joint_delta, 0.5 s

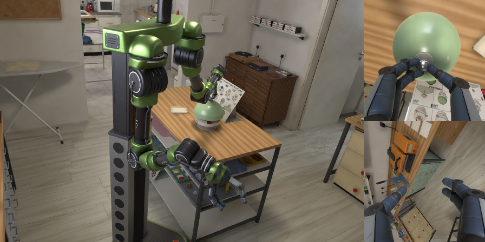R joints 27 -10 140 26 -55 154, 504 -363 384, 61 -13 -78, -79 0 -62, 72, tips 0 -45 145, 12 44 147, -12 44 147. L joints 86 32 76 -31 -89 -124, 73 823 243, 6 -4 -100, -84 54 -7, 9, tips 0 14 143, 12 -18 146, -12 -7 144. Torso joints 777. Base. Camera 578 -1159 1093, -30 83 -47, 92 38 9

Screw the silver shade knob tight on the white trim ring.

R501500500502500499501t500500500i500500500m500500500 L501496508500497495525t500516501i500486500m500479501 B500500500
